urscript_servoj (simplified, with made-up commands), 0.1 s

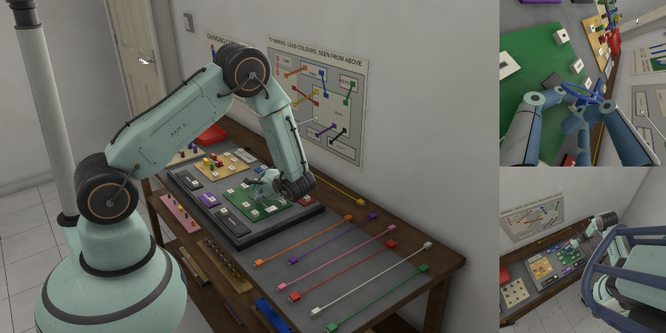R joints 8 50 111 82 63 -111, 468 151 62, 12 87 -48, 82 19 54, 30, tips 0 -17 139, -17 -10 105, -27 18 147. Torso joints 320. Base. Camera -118 -802 758, 43 76 -49, 84 -53 -8
servoj([0.1476, 0.8745, 1.9374, 1.4244, 1.1068, -1.9456])
rq_move(201)
set_thumb([0.000, -0.017, 0.139])
set_index([-0.017, -0.010, 0.105])
set_middle([-0.027, 0.018, 0.147])
set_torso([0.320])
set_base([0.000, 0.000, 0.0000])

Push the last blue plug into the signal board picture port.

servoj([0.1725, 0.8661, 1.9443, 1.4032, 1.1166, -1.9518])
rq_move(211)
set_thumb([0.000, -0.006, 0.133])
set_index([-0.017, -0.010, 0.104])
set_middle([-0.026, 0.017, 0.147])
set_base([0.000, 0.000, 0.0001])
